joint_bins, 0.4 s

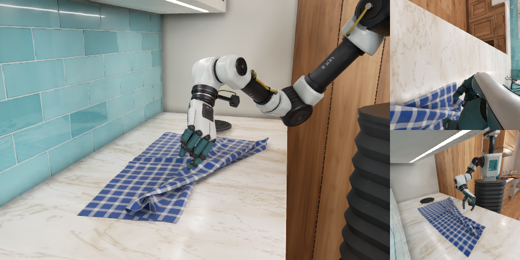R joints 11 35 112 55 -85 -77, 481 -327 96, 47 -25 -85, 14 97 -21, 25, tips 15 19 124, 15 74 125, 6 43 74, -10 40 66, -22 39 59. Torso joints 458. Camera 825 321 376, -47 -84 -27, -87 49 0

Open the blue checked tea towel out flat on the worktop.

161 122 77 175 121 59 66 128 128 128 128 128 128 128 128 128 128 128 128 128 128 128 128
